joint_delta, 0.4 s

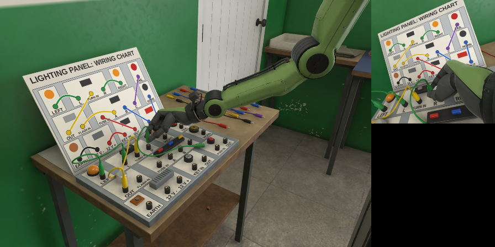R joints 10 5 54 -3 70, 595 -187 884, 61 51 -60, 65 -76 1, 0, tips 16 36 125, 16 58 126, 7 45 62, -10 43 56. Torso joints 922. Camera 429 564 1332, 7 -88 -47, -100 -8 1

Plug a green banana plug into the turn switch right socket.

R513499460526498499t502517494i502484494m500500501r500499501
